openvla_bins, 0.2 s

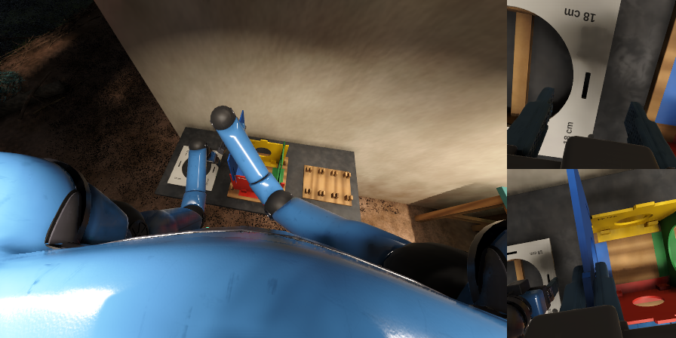R -72 -146 733, 9 3 100, 98 16 -9, 10. L -237 -34 956, 3 30 95, 98 16 -8, 76. Base. Camera 1725, 0 -45 -89

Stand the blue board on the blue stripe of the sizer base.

128 138 147 128 128 128 0 128 128 128 128 128 128 206 128 128 128
